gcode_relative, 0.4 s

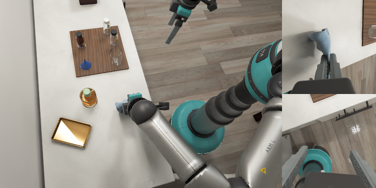R 393 31 214, 13 4 -99, 34 -94 0, 80. L 385 310 98, 34 -35 -87, 61 -63 48, 3. Camera 283 554 765, 12 -40 -91, -86 -50 11

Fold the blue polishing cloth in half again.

T2 G91 G1 X-6.9 Y-2.2 Z-0.9 A-4.3 B-4.3 C0.0 S0.0
